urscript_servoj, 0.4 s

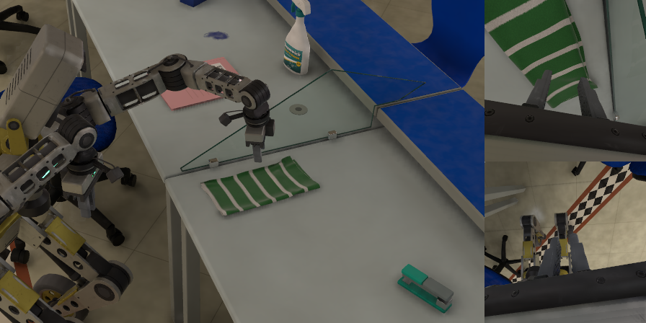R joints 140 40 -95 99 -46 109 -124, 330 -161 251, 0 1 -100, 16 -99 -1, 15. L joints 115 42 -104 65 95 -101 33, 542 351 111, 5 16 -99, -22 97 15, 40. Torso joints 151. Camera 1048 -1122 1346, -27 72 -63, 92 38 4
servoj([2.4506, 0.6945, -1.6658, 1.7238, -0.8010, 1.9096, -2.1622]) # right
rq_move(220) # right
servoj([2.0029, 0.7365, -1.8081, 1.1420, 1.6650, -1.7681, 0.5733]) # left
rq_move(162) # left
set_torso([0.151])

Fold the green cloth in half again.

servoj([2.0158, 0.7721, -1.7500, 1.3279, 1.7149, -1.8036, 0.4446]) # left
